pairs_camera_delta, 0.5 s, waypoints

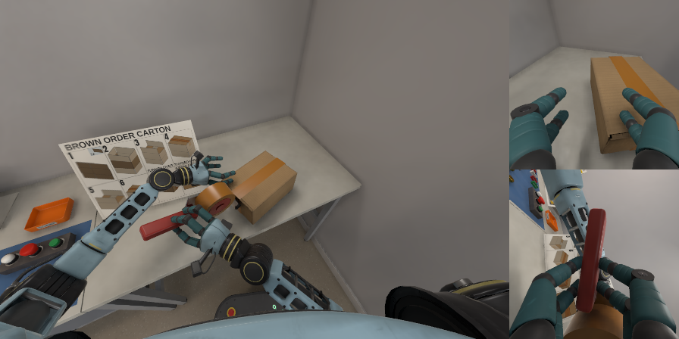R -189 125 438, -89 -41 21, 23 -78 -58, 14, tips 20 -19 131, 19 11 128, -19 9 128, -19 -22 133. L -115 -1 647, 75 -15 64, 59 60 -55, 76, tips 19 46 131, 19 -46 131, -19 -46 131, -19 47 131. Base. Head -6 50. Camera 1484, 0 -64 -76

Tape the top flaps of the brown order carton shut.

R: position x=+5 y=-41 z=-31 rotation rx=-6.3 ry=-5.1 rz=+4.7 grip=-14 thumb thumb_x=-1 thumb_y=+32 thumb_z=-17 index index_x=-1 index_y=-38 index_z=-27 middle middle_x=-1 middle_y=-33 middle_z=-25 ring ring_x=-1 ring_y=+52 ring_z=-40 | L: position x=+0 y=+5 z=+6 rotation rx=+0.9 ry=-1.1 rz=+1.2 grip=+1 thumb thumb_x=+0 thumb_y=+0 thumb_z=+0 index index_x=+0 index_y=+0 index_z=+0 middle middle_x=+0 middle_y=+0 middle_z=+0 ring ring_x=+0 ring_y=-8 ring_z=+0 | base forward=+0 left=+0 turn_left=+0.0
